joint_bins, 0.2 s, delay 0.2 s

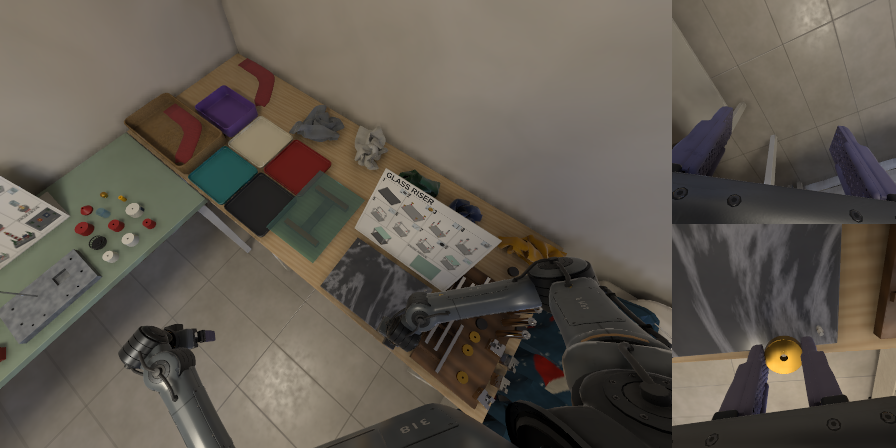R joints 28 45 -99 107 -36 -53 -3, 153 -181 70, 0 0 -100, -76 -65 0, 33. L joints -14 -5 24 108 16 -93 -41, 304 395 162, 0 0 -100, 0 100 0, 94. Torso joints 638. Base. Head -17 68. Camera 215 -17 986, 36 -11 -92, -30 -96 0

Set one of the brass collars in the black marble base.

146 102 131 102 106 143 114 62 128 128 128 128 128 128 128 255 128 128 128 128 128 128
